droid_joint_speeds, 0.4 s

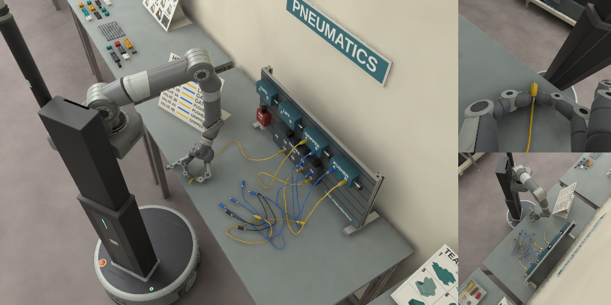R joints 52 68 10 110 149 -64 104, 179 -268 9, -72 6 -69, -5 99 13, 7, tips 0 -18 157, 30 121 161, 0 12 161, -30 124 158. Torso joints 953. Base. Camera -719 -960 1515, 57 31 -76, 46 -89 -2

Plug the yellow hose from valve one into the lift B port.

[0.00, -0.02, 0.00, 0.02, 0.01, -0.01, 0.00, 1.00, 0.000, 0.028, -0.018, 0.000, -0.027, 0.023, 0.000, -0.038, -0.036, 0.000, -0.013, 0.009, 0.000, 0.000, 0.000, 0.000]
